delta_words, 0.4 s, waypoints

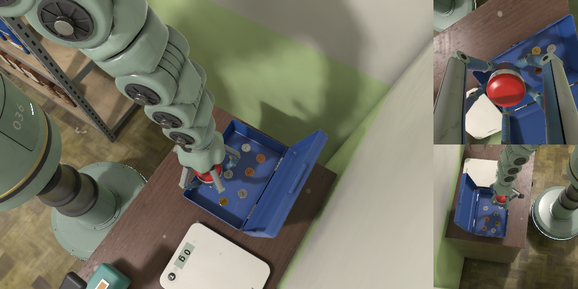R -45 722 233, 5 100 0, 90 -4 -43, 56, tips 0 -34 191, 33 -11 191, 20 28 191, -20 27 191, -32 -10 190. Camera 828, -3 92 39, 100 4 0

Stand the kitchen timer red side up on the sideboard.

R left 104 down 15 near 13 tipleft 1 close 14t500516496i478507494m486481493r513482494l520507494
